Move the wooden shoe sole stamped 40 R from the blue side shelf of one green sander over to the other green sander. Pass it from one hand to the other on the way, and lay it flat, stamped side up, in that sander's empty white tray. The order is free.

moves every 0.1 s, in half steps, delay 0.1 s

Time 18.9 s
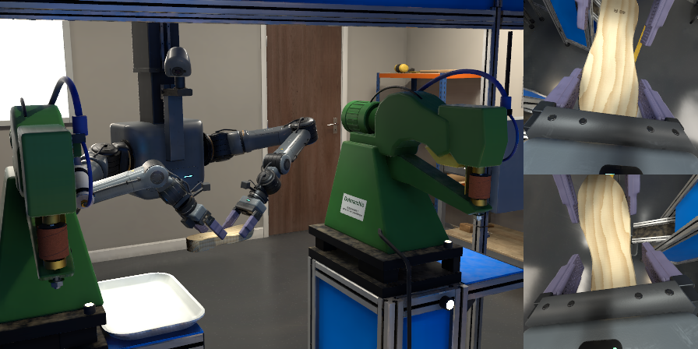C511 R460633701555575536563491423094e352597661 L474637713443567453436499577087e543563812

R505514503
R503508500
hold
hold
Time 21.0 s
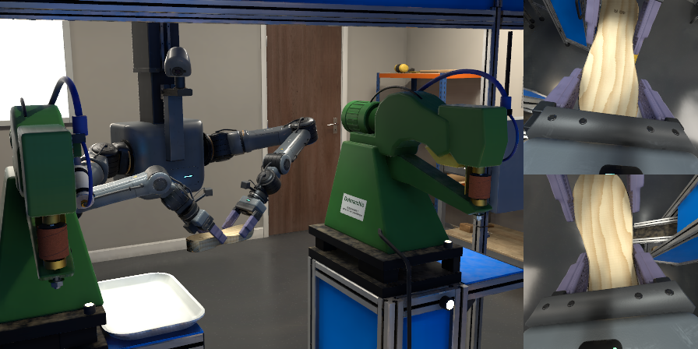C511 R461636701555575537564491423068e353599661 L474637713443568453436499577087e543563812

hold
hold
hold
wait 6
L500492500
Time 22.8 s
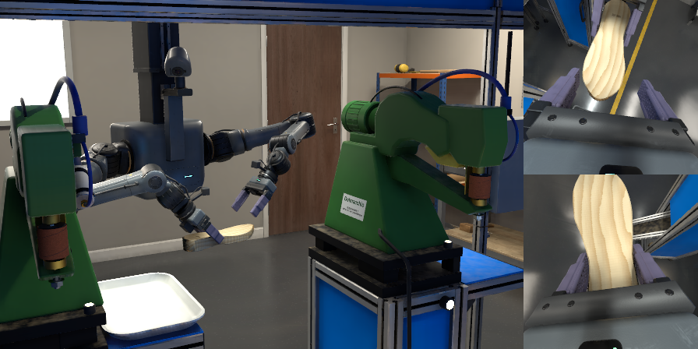C511 R459634696559575530555491417068e348597662 L485621721443567453436499576094e542559829

R452470420501548502500 L566490543
R451468416501550502500 L554494535
R448468415503550500500 L539496524
R445468415503550500500 L523498514
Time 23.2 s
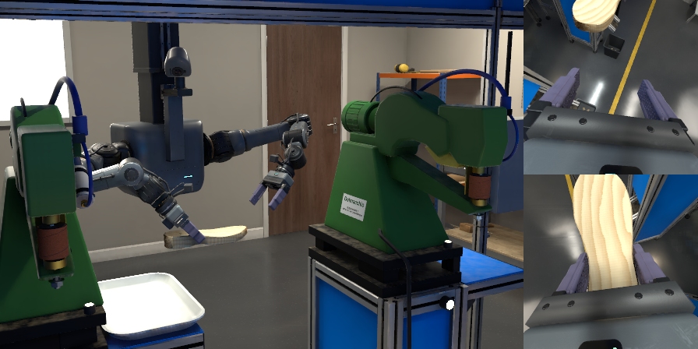C511 R447628680565575509522493403068e331592666 L500618731443567453436499576094e540561842

R444468414503550500500
R446466412503550500500
R446468412501550502500
R444470414500552500500 L502500499
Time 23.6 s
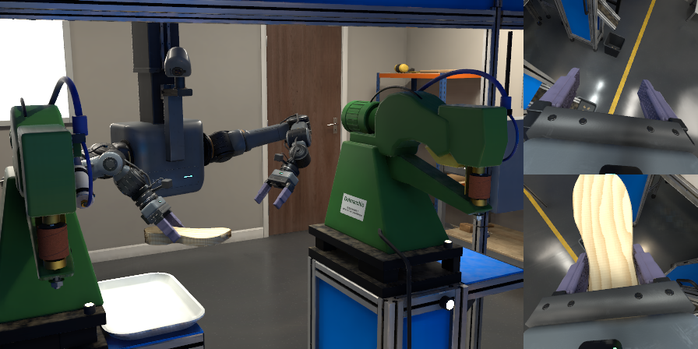C511 R435621662564576486484495401068e319585671 L503618733443567453436499577094e540562844

R443470415502552499500
R440472415503550500500
R441470413503550500500
R443468415500550500500e503486497
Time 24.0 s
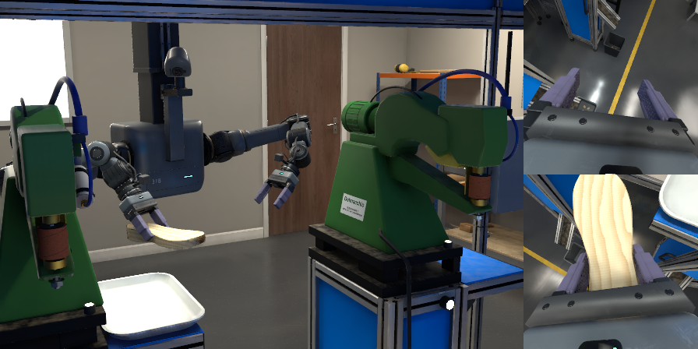C511 R421615644554576464447497415068e314582674 L503618733443567453436499577094e540562843

R444468414500550500500e509482492
R449470422502546499500e512480490
R458474439502538499500e512476492 Le500500500
R467480452500530500500e509468495 Le500502500
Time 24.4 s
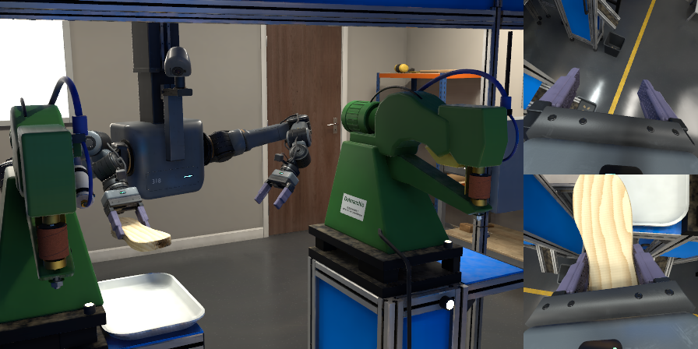C511 R410609629539577449422498437068e316578673 L503618733443567453436499577094e540562843

R473484463500524500500e507464499
R478486471500520500500e503470500
R487490485e503482500
Re498494501
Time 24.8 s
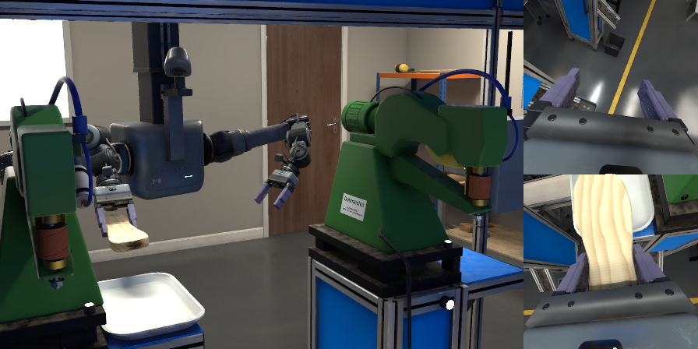C511 R403605619527577442410499457068e317572672 L503618733443567453436499577094e540562843

R498500501500500500500
hold
R502500496
R510506481
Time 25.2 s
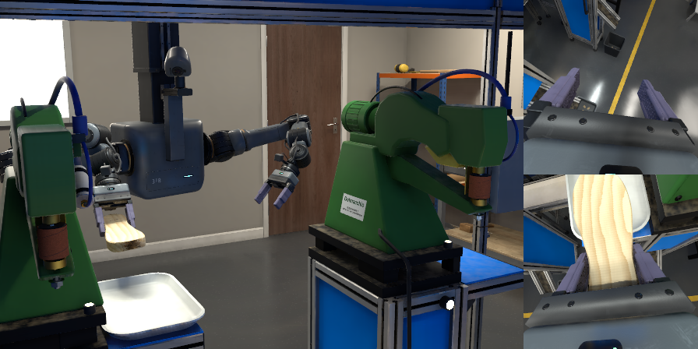C511 R402605618526577442409499458068e317571672 L503618733443567453436499577094e540562843

R519514460
R532522439
R540528421
R545530411
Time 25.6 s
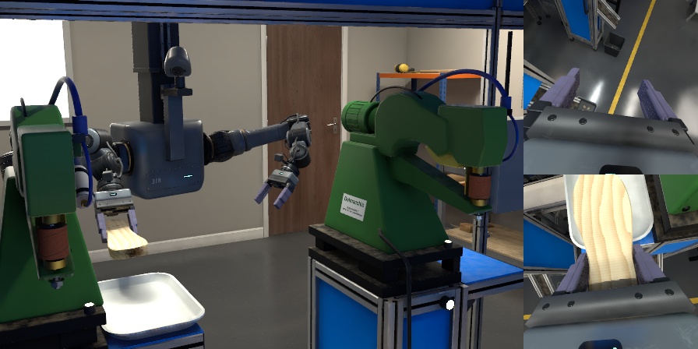C511 R406608610526578442409499458068e321571670 L503618733443567453436499577094e540562843

R545530408
R544532407e563500475
R544530407
R542528408
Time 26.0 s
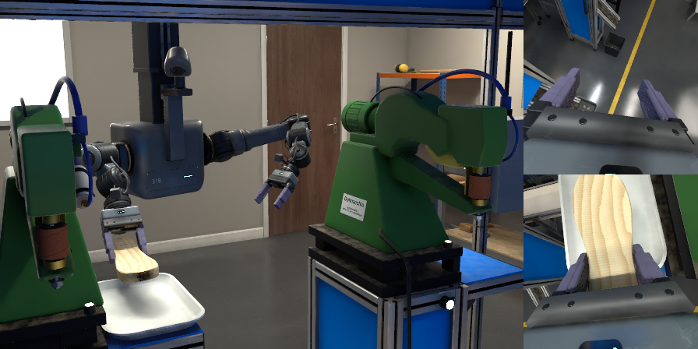C511 R415616590526578443409499458068e334572663 L503618733443567453436499577094e540562843

R539532414
R527542437
R517548462
R506544482498502501500
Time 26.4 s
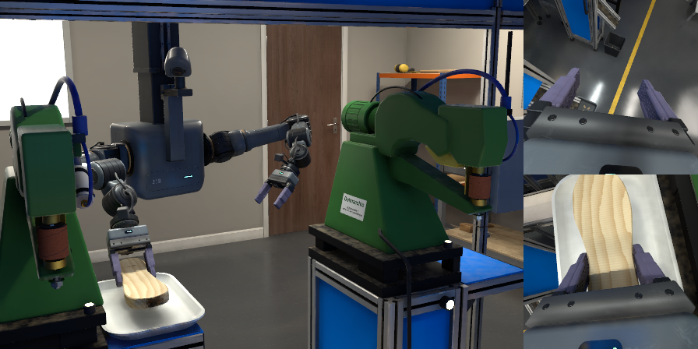C511 R423623572526578443409499458068e349574659 L503618733443567453436499577094e540562843

R503532495
R502520499
R500512500
R498512501
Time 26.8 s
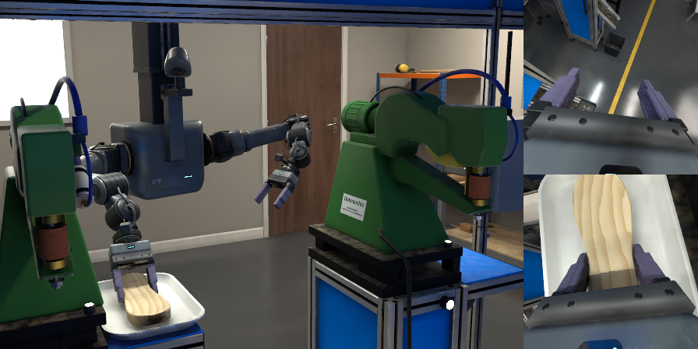C511 R424630570525577441409498459068e352577659 L503618733443567453436499577094e540562843

hold
hold
R500500503500500500500
hold
R500500500
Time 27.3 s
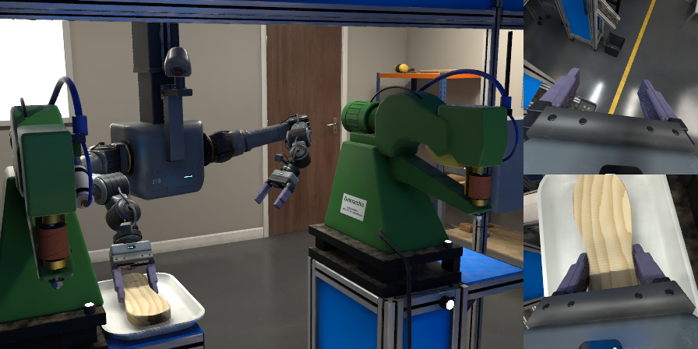C511 R424631570524577441409497459068e352577659 L503618733443567453436499577094e540562843

hold
R500498500
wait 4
R500500500500500500526
hold
hold
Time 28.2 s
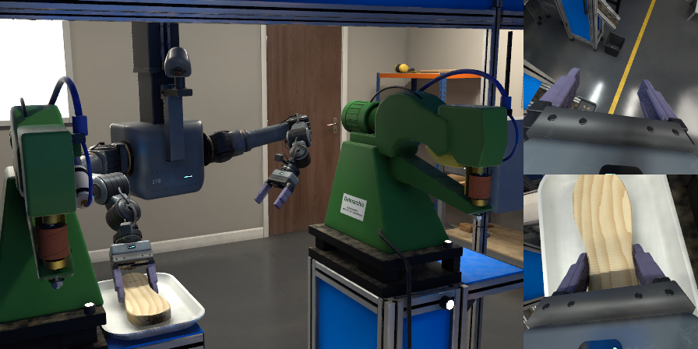C511 R424631570524577441409497459068e352577659 L503618733443567453436499577094e540562843

hold
hold
hold
hold
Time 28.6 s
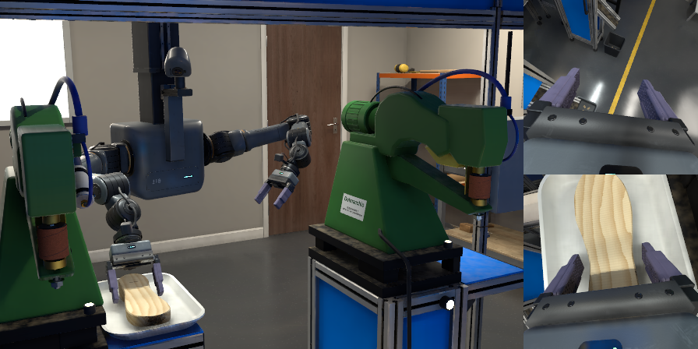C511 R424630570524577441409497459094e352577659 L503618733443567453436499577094e540562843

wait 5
R498496501502500499500
R498490504
R494472511502498499500
R490446519
R483434536
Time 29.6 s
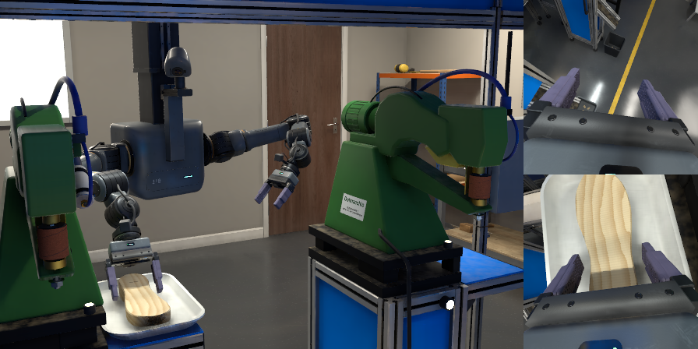C511 R423628571525577442409499459094e350576659 L503618733443567453436499577094e540562843

R475440556
R466448571
R462452575
R463456577
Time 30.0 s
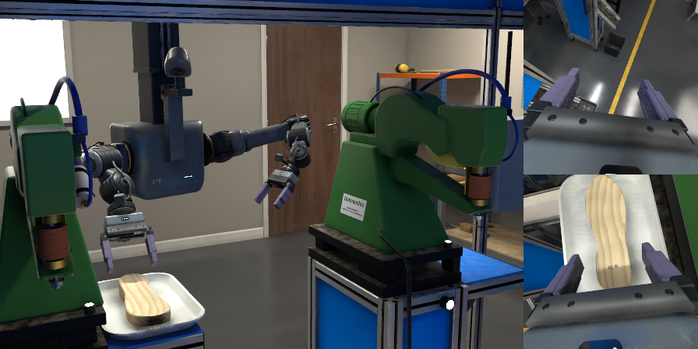C511 R418614582526577442409499458094e340572662 L503618733443567453436499577094e540562843

R464458578
R466460574
R468464567e463478519
R475470553e466474519
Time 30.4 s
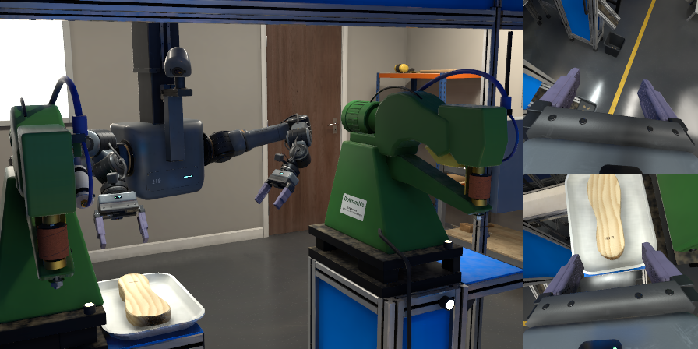C511 R411605599525577442409499458094e328570666 L503618733443567453436499577094e540562843

R481478540e478478514
R490488525e487486509
hold
hold
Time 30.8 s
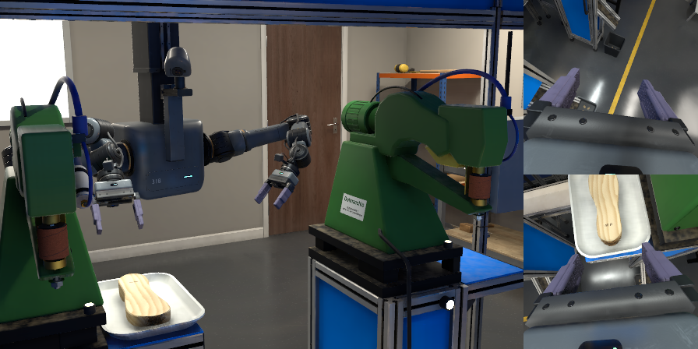C511 R406600608525577442409499458094e323566669 L503618733443567453436499577094e540562843

hold
hold
hold
hold
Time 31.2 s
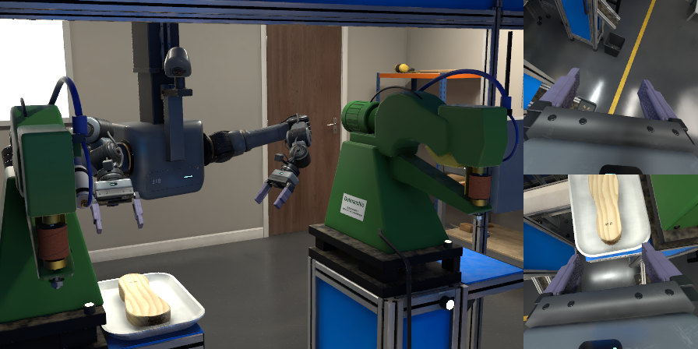C511 R406600608525578442409499458094e323566669 L503618733443567453436499577094e540562843

hold
hold
hold
hold
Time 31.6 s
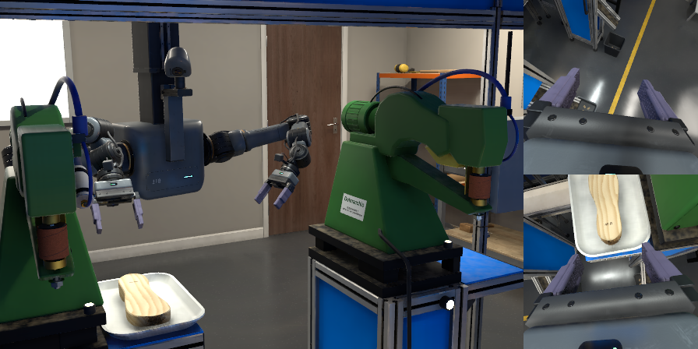C511 R406600608525578442409499458094e323566669 L503618733443567453436499577094e540562843

hold
hold
hold
hold
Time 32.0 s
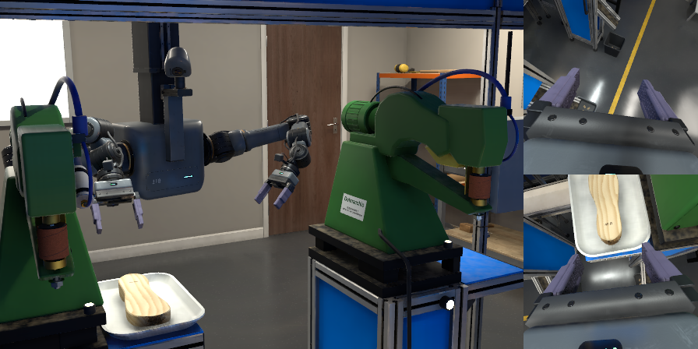C511 R406600608525578442409499458094e323566669 L503618733443567453436499577094e540562843

done
